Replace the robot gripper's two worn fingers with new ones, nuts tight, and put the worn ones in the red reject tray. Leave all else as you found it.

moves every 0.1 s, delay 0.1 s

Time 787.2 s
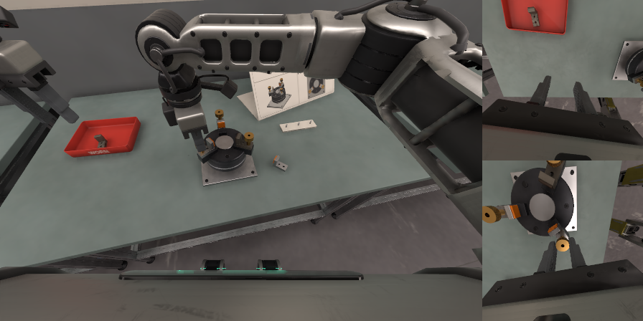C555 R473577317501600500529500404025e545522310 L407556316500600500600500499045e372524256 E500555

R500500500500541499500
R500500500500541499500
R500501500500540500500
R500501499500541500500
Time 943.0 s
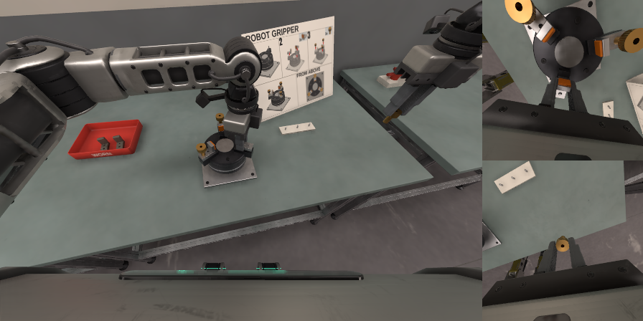C555 R590561328500600500600500505024e623523266 L501587326501600500531499595021e430532309 E500555

L501498500
hold
hold
hold
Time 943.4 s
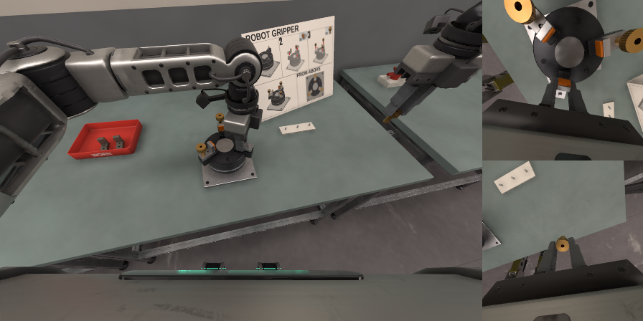C555 R590561328500600500600500505024e623523266 L501587326500600500531500595021e430532309 E500555

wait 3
L501502500
L500504500
L500506500
L500506500
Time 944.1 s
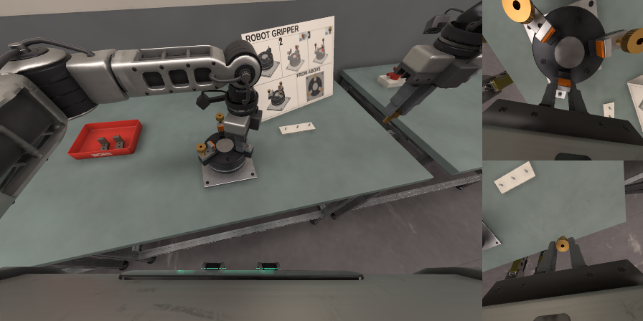C555 R590561328500600500600500505024e623523266 L501588326501600500531500595021e430532309 E500555

L500507500
hold
L500506500
hold
hold
hold
L500505500
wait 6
L500505499500500500521
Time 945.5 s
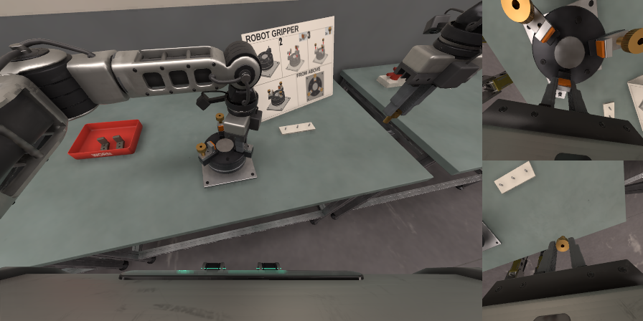C555 R590561328500600500600500505024e623523266 L501588326501600500531499595021e430532309 E500555

L500504499
hold
L500499500
hold
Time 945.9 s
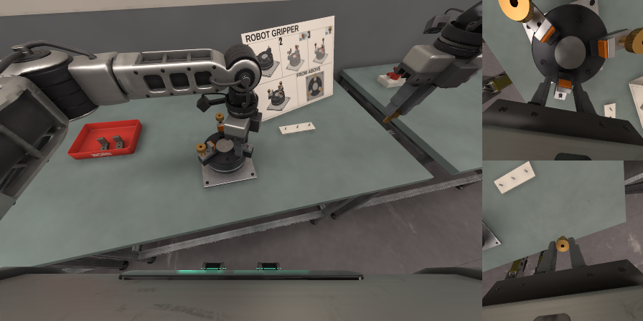C555 R590561328500600500600500505024e623523266 L501589325500600500531500595042e430533309 E500555

hold
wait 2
L500486500500500500504
L499472500
L499466500
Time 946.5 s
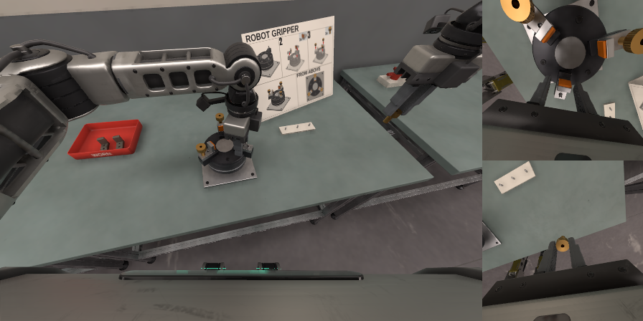C555 R590561328500600500600500505024e623523266 L501587325501600500531500595046e430532309 E500555

L499469499
L500480500
hold
L500500500500500500503
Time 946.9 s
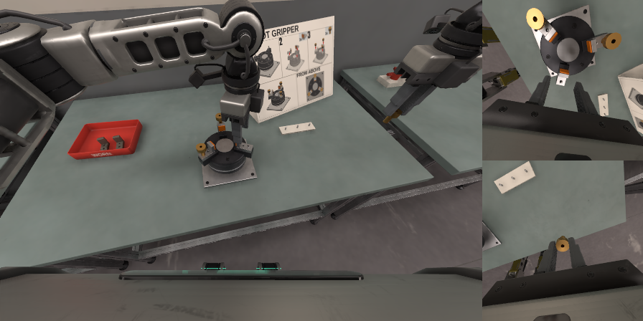C555 R590561328500600500600500505024e623523266 L500574325501600501531499595046e430526309 E500555

hold
L500501500500500500496
hold
hold
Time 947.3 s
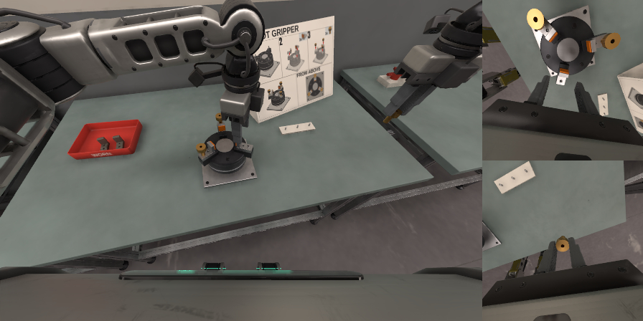C555 R590561328500600500600500505024e623523266 L500574325501600501531499595045e430526309 E500555

hold
R492500500500498500500 L494496499500503500500
R484500500500496500500 L487491498500507500500
R475500500500493500500 L479485497500511500500
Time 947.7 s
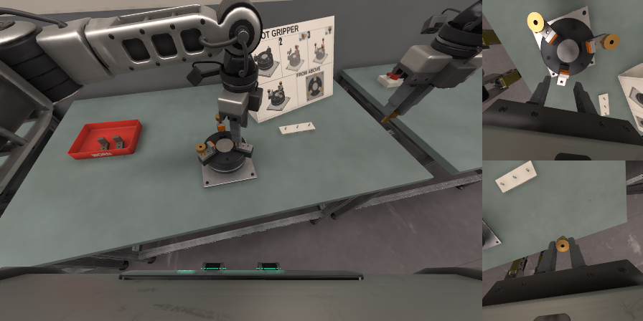C555 R587561328500600500600500508024e622523268 L498573325501600501536499593046e427525309 E500555

R470500499500492500500 L474481495500513501500
R468499499500492500500 L473481494500514501500
R469499499500491500500 L474483494499515500500
R469499498500491500500 L475486495499515500500
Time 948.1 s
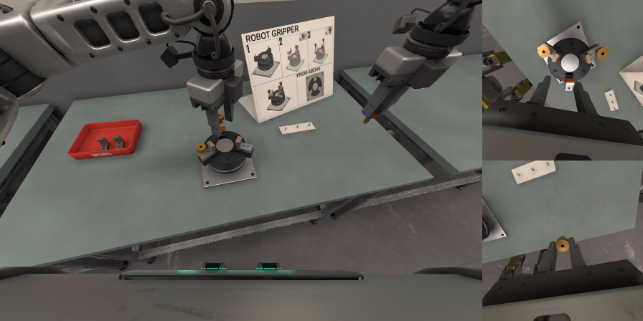C555 R576561328500600500598500518024e620523272 L488566323500600501552499586046e420522307 E500555

R470499498500491501500 L475488495500515501505
R469500498500491501500 L477492495500514501500
R469501499500492500500 L478495496500514500500
R469502499500492500500e486496518 L477497496499515500500
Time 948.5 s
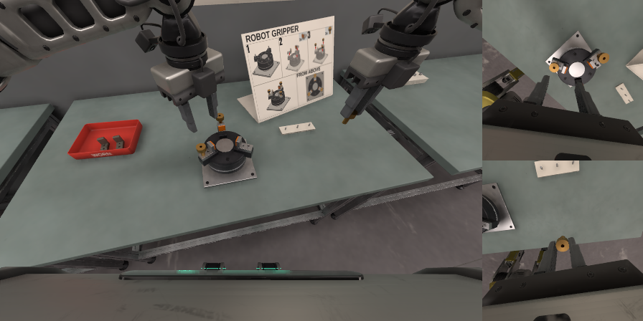C555 R562561327499600500595501532024e615523279 L478561321500600500569500572051e411521303 E500555

R469502499500492500500 L476498496499515500500e480501488
R469502498500492500500e484498517 L477498496500514500500
R469503498500492500500 L477498496500514501500
R469502499500492501500 L478496496500514500500
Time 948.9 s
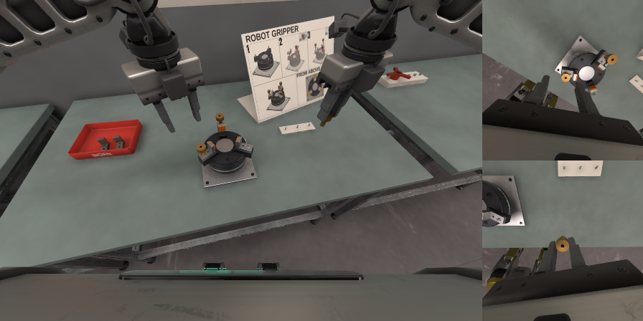C555 R549562327500600500590500543024e609523287 L468561319500600500583500555051e402522298 E500555

R469504498500492501500 L478498495500515500505
R470504498500492500500 L478499496500515500500
R469503498500492500500 L478499496500514500500
R469503498500492500500 L478498496500514501500
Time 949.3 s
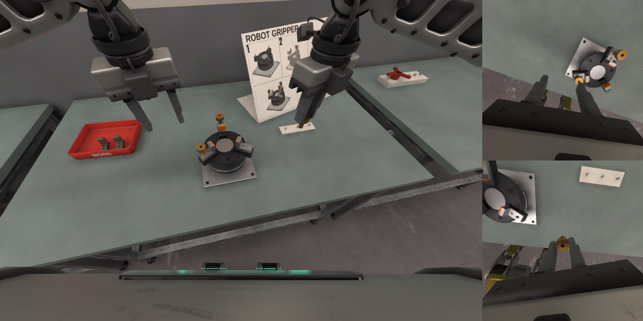C555 R534563326500600500584500554024e598522296 L457559317500600500594499533056e392523290 E500555

R468503497500492500500 L478498496500515501500
R468502497500492500500 L478498496500515500500
R468502498500492500500 L477497496500514500500
R469502498500492500500 L477497496500514500505
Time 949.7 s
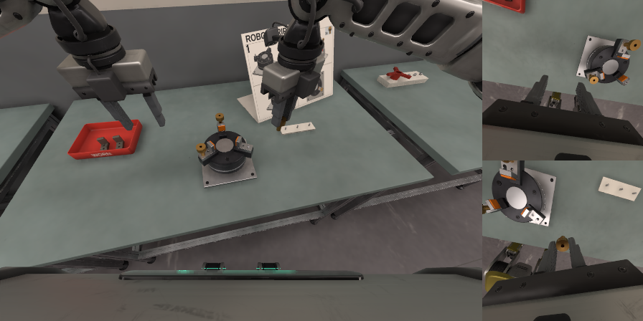C555 R522564325500600500578500563024e590522301 L448558316500600500599500514056e387523285 E500555

R470503498500492501500 L477497496500515500503
R473508499501494501500 L477498496500515500500
R478513499501495500500 L478498497500514501500
R484517499 L480498498499513501500
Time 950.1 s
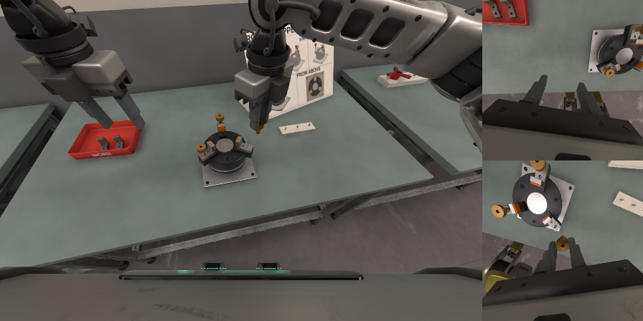C555 R510567325500600500571500571024e580523306 L438557314500600501600500492059e382524277 E500555

R490519499501499500500 L482499498499511500500
R495517499 L486499498500509500500
R497513499 L490498498500506500504
R499507500 L495499499500503500500
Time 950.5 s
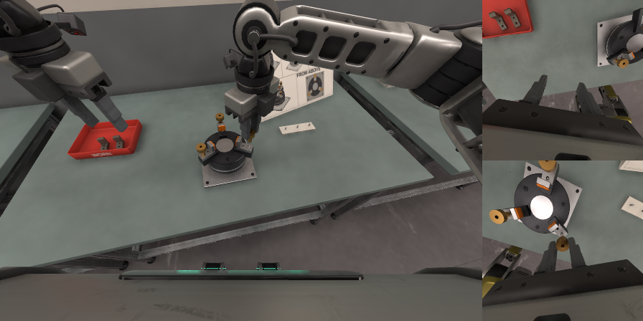C555 R506575324500600501569499572024e576527307 L431556313500600500597500476063e378524270 E500555

L499500500500501500497
hold
hold
hold
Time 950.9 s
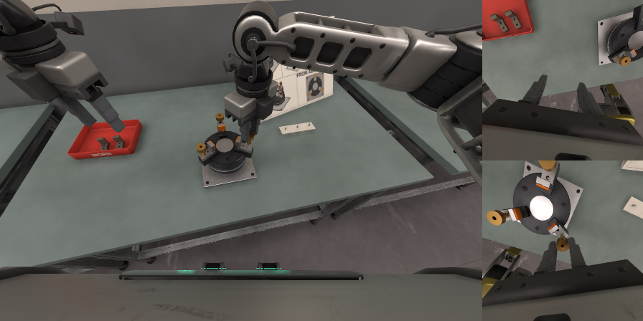C555 R506575324500600501569499572024e575527307 L431557313500600500597500475060e378524270 E500555

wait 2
R499500500
hold
R499501499
hold
R500502499
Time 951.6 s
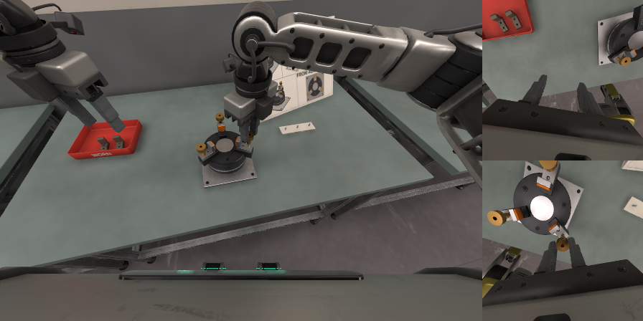C555 R505576324500600501570499572024e575528307 L431556313500600500597500475060e378524270 E500555

R500502500
R500502500
R499502500
R499503500
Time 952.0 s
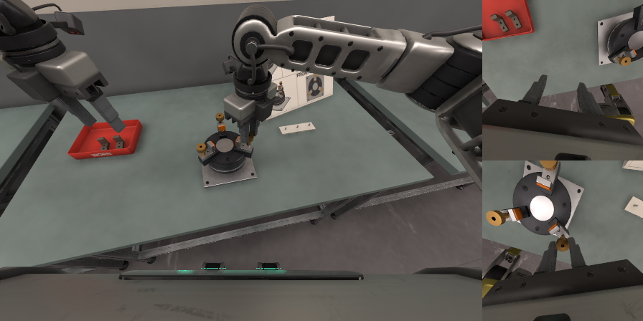C555 R505577324500600501570499572024e575528307 L431556313500600500597500475060e378524270 E500555

hold
R500502500
R500502500
R500502500
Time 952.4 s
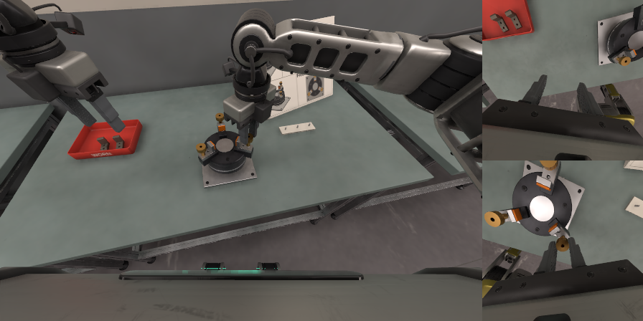C555 R505578324500600501569499572024e575529307 L431556313500600500597500475060e378524270 E500555

R500502500
R500502500
hold
R500501500
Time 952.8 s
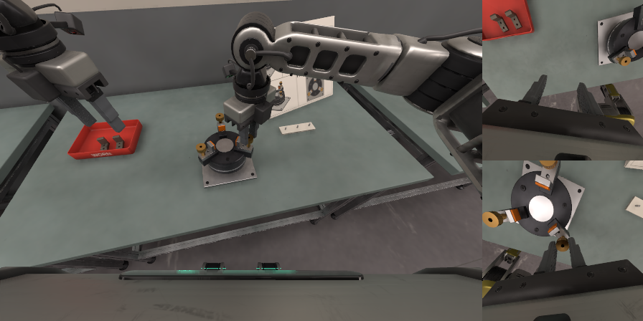C555 R505578324500600501570499572024e575529307 L431557313500600500597500475060e378524270 E500555

R500501500
R500502500
hold
hold
R500500500
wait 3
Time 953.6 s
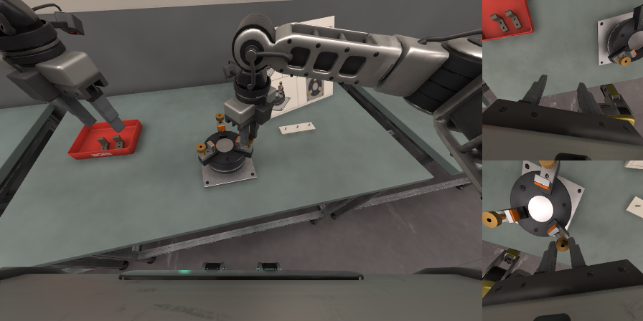C555 R505579324500600501570499572024e575529307 L431556313500600500597500475060e378524270 E500555

hold
hold
hold
R499500499
hold
hold
hold
hold
R500500500
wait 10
R500500500500503500500
R500500500500509500500
R500500500500513501500
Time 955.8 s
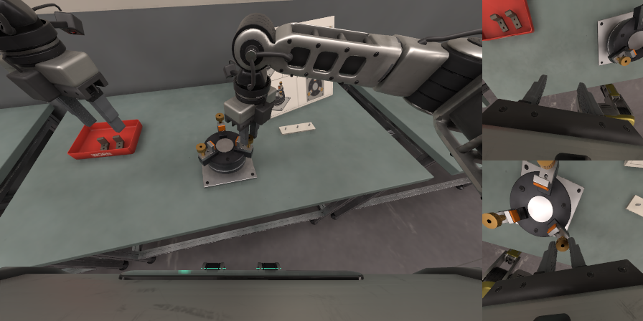C555 R505579324500600501572499569024e575529307 L431556313500600500597500475060e378524270 E500555

R500500500500515501500
R500500500500516500500
R500500500500516500500
R500500500500515500500
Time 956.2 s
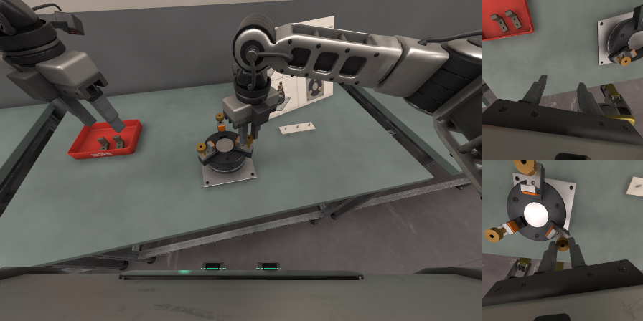C555 R505579324500600501586500552024e575529307 L431556313500600500597500475060e378524270 E500555

R500500500500515500500
R500500500500516500500
R500500500500516500500
R500500500500515501500
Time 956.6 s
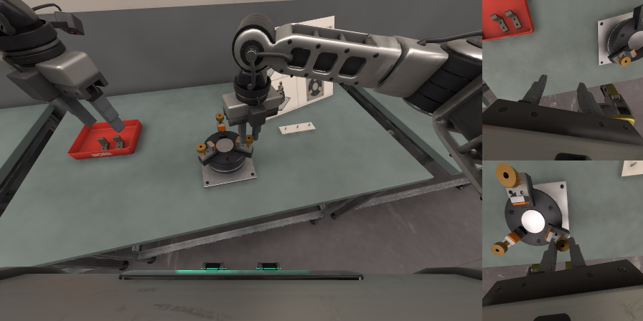C555 R505579324500600501595500530024e575530307 L431556313500600500597500475060e378524270 E500555

R500500499500515501500
R499500499500516500500
R499500499499516500500
R499500499499515501500
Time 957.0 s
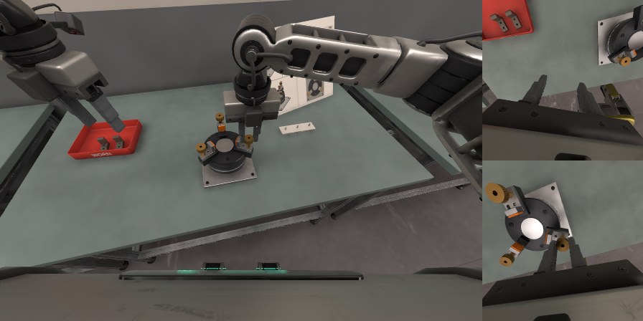C555 R505579324500600501600500507024e575530307 L431556313500600500597500475060e378524270 E500555

R500500500500515501500
R500500500500515501500
R500500500500515500500
R499500500500513500500
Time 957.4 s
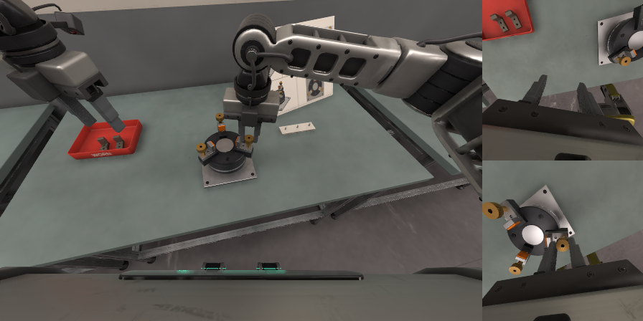C555 R505579324500600501599501485024e575530307 L431556313500600500597500475060e378524270 E500555

hold
hold
hold
R500500500500507501500
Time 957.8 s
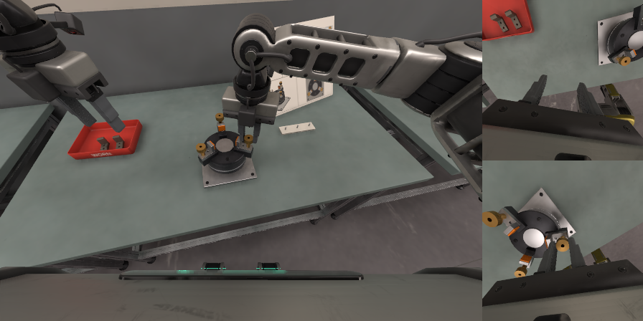C555 R505579324500600501597500476024e575530307 L431556313500600500597500475060e378524270 E500555

R500500499500521501500
R500500499500533501500
R499500500500537501500
R499500500500537501500
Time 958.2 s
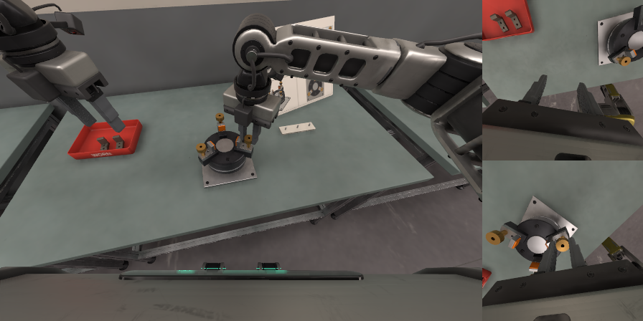C555 R505579324500600501583501444024e575530307 L431557313500600500597500475060e378524270 E500555

R499500500500537501500
R499500500500538501500
R499500500500538501500
R499500500500537501500
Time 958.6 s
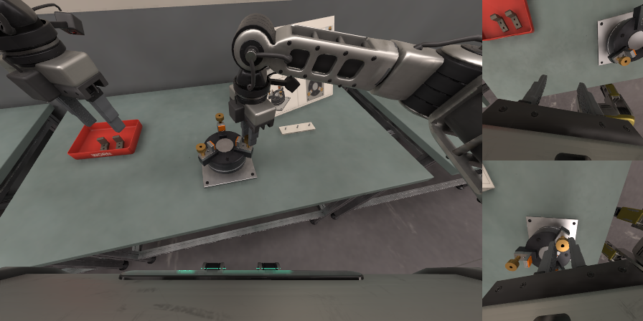C555 R505579324500600501534501406024e575531307 L431556313500600500597500475060e378524270 E500555

R499500500500537501500
R499500500500538501500
R499500500500538501500
R499500500500537501500
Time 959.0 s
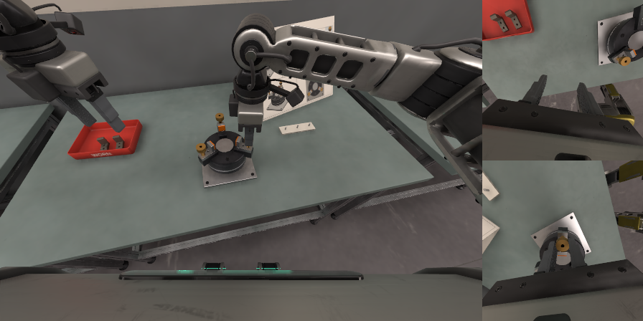C555 R505579324500600501486501401024e575532307 L431556313500600500597500475060e378524270 E500555

R499500500500537501500
R499500500500538501500
R499500500500538501500
R499500500500537501500
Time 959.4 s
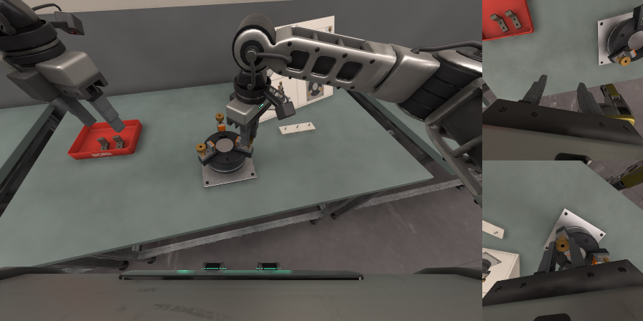C555 R505579324500600501436501423024e575533307 L431556313500600500597500475060e378524270 E500555

R499500500500537501500
R499500500500538501500
R499500500500538501500
R499500500500537501500
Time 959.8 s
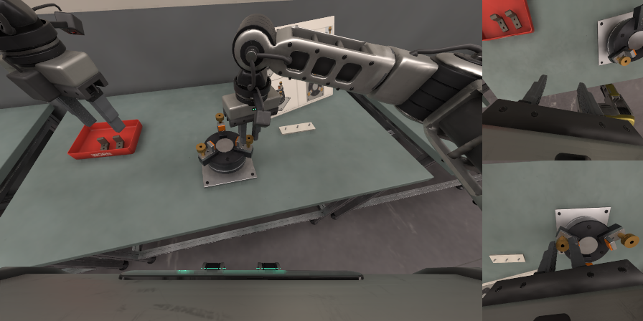C555 R505579324500600501405500469024e575533307 L431556313500600500597500475060e378524270 E500555

R499500500500537501500
R499500500500538501500
R499500500500538501500
R499500500500537501500
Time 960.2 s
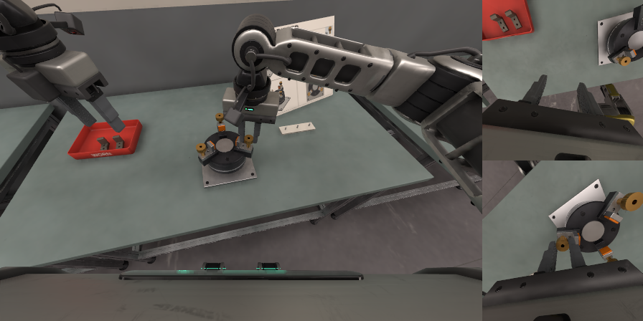C555 R505579324500600501403500524024e575534307 L431556313500600500597500475060e378524270 E500555

R499500500500537501500
R499500500500538501500
R499500500500538501500
R499500500500537501500
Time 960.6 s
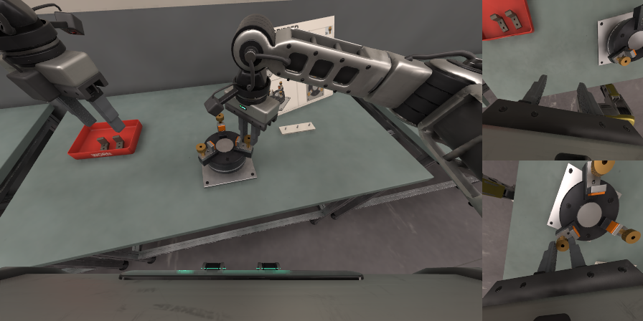C555 R505579324500600501430500572024e574535307 L431556313500600500597500475060e378524270 E500555

R499500500500537501500
R499500500500531501500
R499500500500516501500
hold
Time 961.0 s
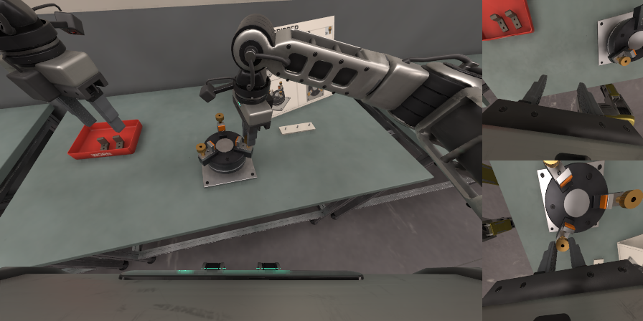C555 R505579324500600501471499596024e574537307 L431556313500600500597500475060e378524270 E500555

hold
R500500500500500500514
hold
hold
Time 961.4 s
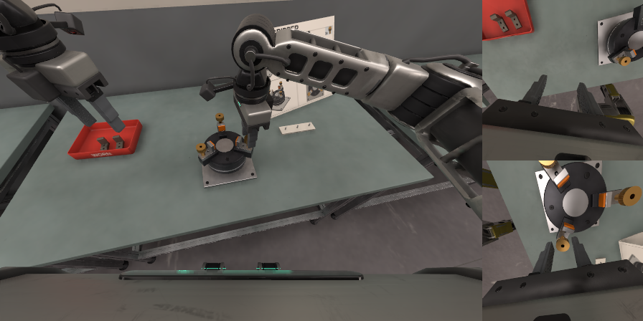C555 R505579324500600501472499596038e574537307 L431556313500600500597500475060e378524270 E500555

hold
hold
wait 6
R500500500500494500500
R500500500500482500500
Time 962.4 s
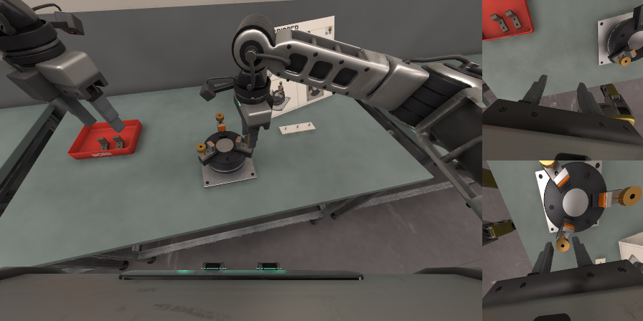C555 R505579324500600501471499596038e574537307 L431556313500600500597500475060e378524270 E500555

R500500500500473500500
R500500500500469499500
R500500500500469499500
R500500500500469500500
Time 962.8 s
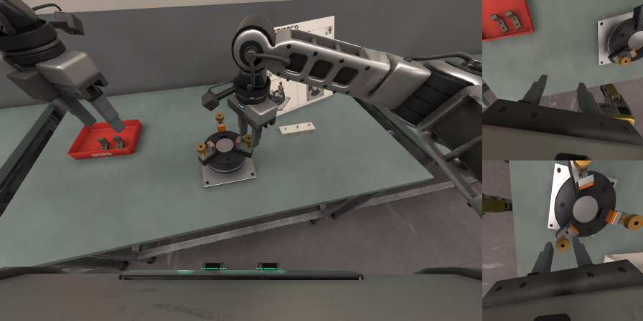C555 R505579324501600501432500573038e574536307 L431556313500600500597500475060e378524270 E500555

R500500500500469500500
R500500500500469500500
R500500500500469500500
R500500501500469500500
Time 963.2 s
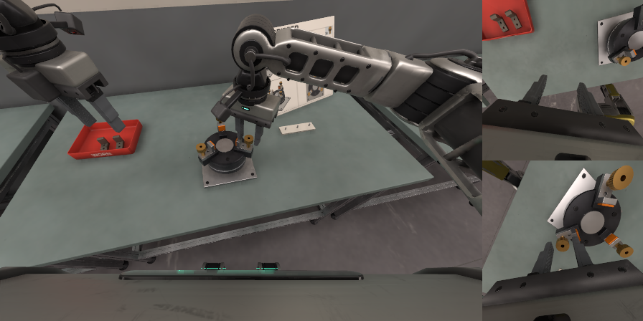C555 R505579324500600501409500541038e574535307 L431556313500600500597500475060e378524270 E500555

R500500501501469500500
R500500500501469500500
R500500500500469499500
R500500500500469499500
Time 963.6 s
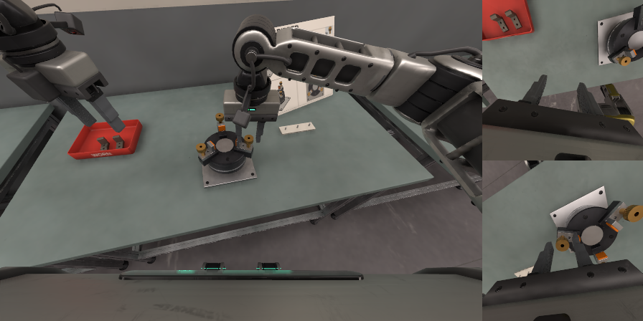C555 R505579324500600502401500490038e575534307 L431556313500600500597500475060e378524270 E500555

R500500500500469500500
R500500500500469500500
R500500500500469500500
R499500500500468500500
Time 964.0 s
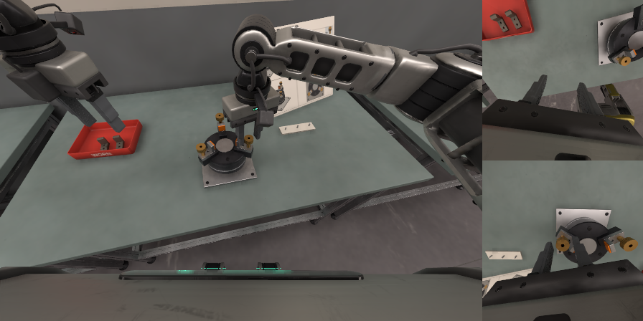C555 R505579324500600502413501451038e575533307 L431556313500600500597500475060e378524270 E500555

R500500500500468499500
R500500500500469499500
R500499500500469500500
R501499500500469500500
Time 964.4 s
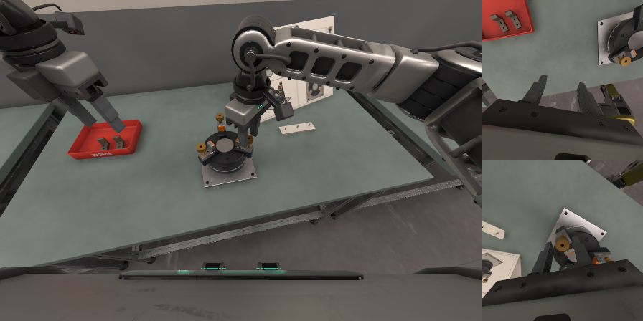C555 R505579324500600502444501417038e575533307 L431557313500600500597500475060e378524270 E500555

R501500500500469500500
R500501500500469500500
R500500500500469500500
R500500500500469500500
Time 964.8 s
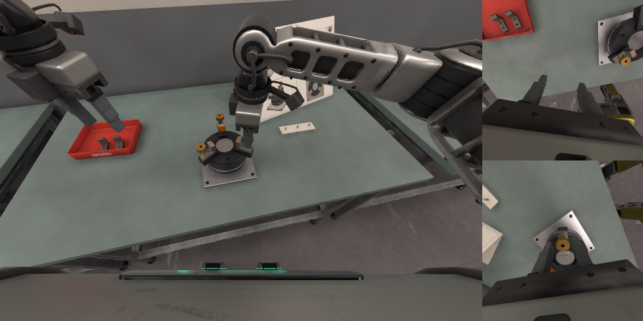C555 R505579324499600501488501401038e575532307 L431556313500600500597500475060e378524270 E500555

R500500500500469499500
R500500500500475499500
R500500499500487500500
hold
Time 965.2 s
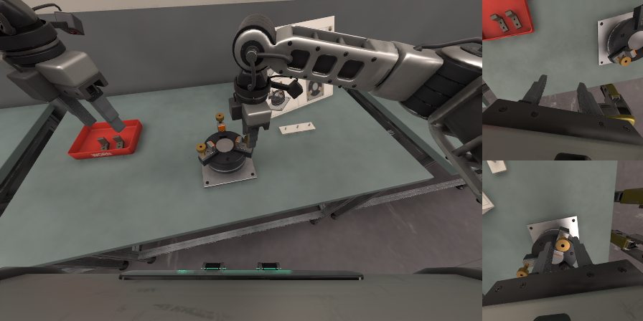C555 R505579324500600501527501404038e575531307 L431557313500600500597500475060e378524270 E500555

R500500500
hold
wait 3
R500500500500500500494
hold
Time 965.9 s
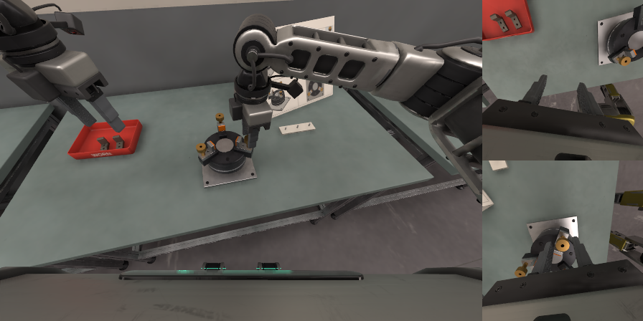C555 R505579324499600501528501404038e575532307 L431556313500600500597500475060e378524270 E500555

R500500500500500500494
hold
R500500500500500500494
hold
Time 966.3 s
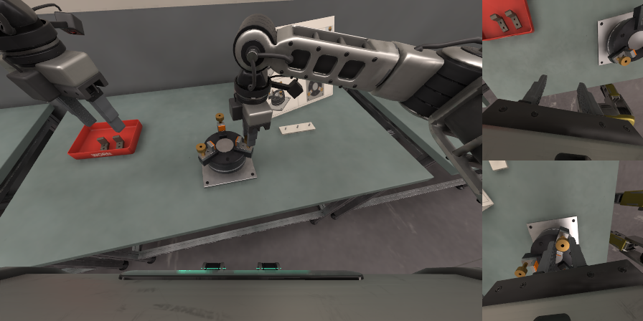C555 R505579324499600501528501404026e575532307 L431556313500600500597500475060e378524270 E500555

hold
hold
R500500500500500500494
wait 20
R500500500500507500500
R500500500500523500500
R500500500500536500500
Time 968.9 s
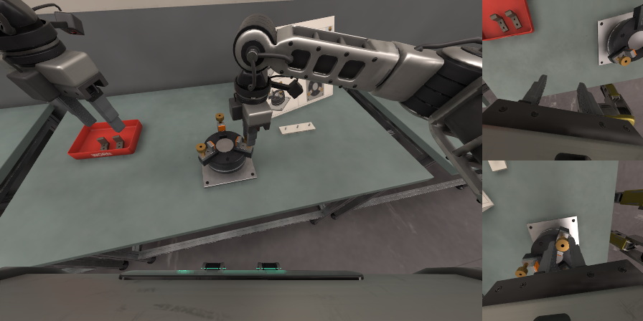C555 R505579324499600501524501403024e575532307 L431556313500600500597500475060e378524270 E500555

R500500500500540501500
R500500500500540501500
R500500500500540500500
R500500500500540500500
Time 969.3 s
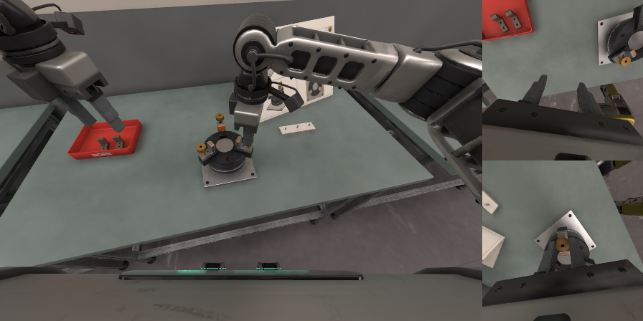C555 R505579324499600502469501405024e575532307 L431556313500600500597500475060e378524270 E500555

R500500500500540501500
R500500500500540501500
R500500500500540500500
R500500500500540500500
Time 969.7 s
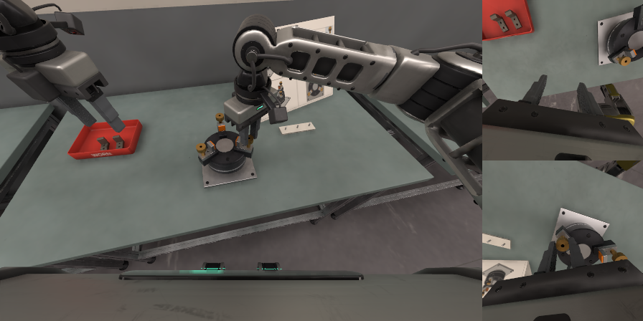C555 R505579324500600502421501439024e575533307 L431556313500600500597500475060e378524270 E500555

R500500500500541501500
R499500500500541501500
R499500500500540501500
R499500500500540501500
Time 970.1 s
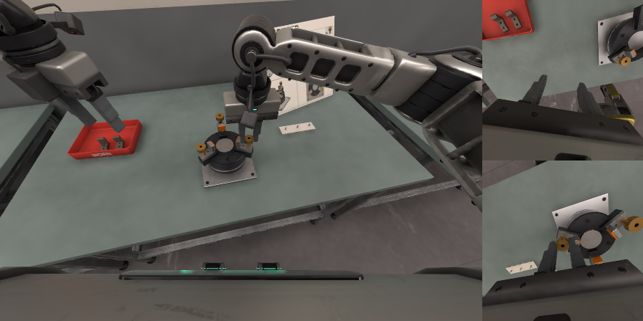C555 R505579324501600502400501495024e575534307 L431556313500600500597500475060e378524270 E500555

R500500500500540501500
R500500500500540501500
R500500500500540501500
R500500500500540501500
